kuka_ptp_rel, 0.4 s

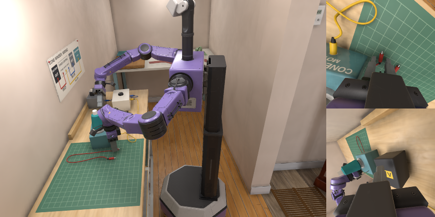R joints 104 4 50 54 13 -67 22, 590 83 127, -15 69 -71, 15 -69 -71, 0. L joints 86 83 79 120 -70 -92 -83, 409 350 27, 0 0 -100, -52 86 0, 27. Torso joints 757. Base. Camera -46 1185 770, 18 -85 -50, -98 -18 -5

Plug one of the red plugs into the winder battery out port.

R: PTP_REL {A1 -0.05, A2 -0.05, A3 0.00, A4 -0.12, A5 0.02, A6 -0.07, A7 0.02}
R: GRIP(0.4)
L: PTP_REL {A1 -0.41, A2 -0.28, A3 -0.78, A4 -0.27, A5 -1.15, A6 1.27, A7 0.03}
L: GRIP(24.5)
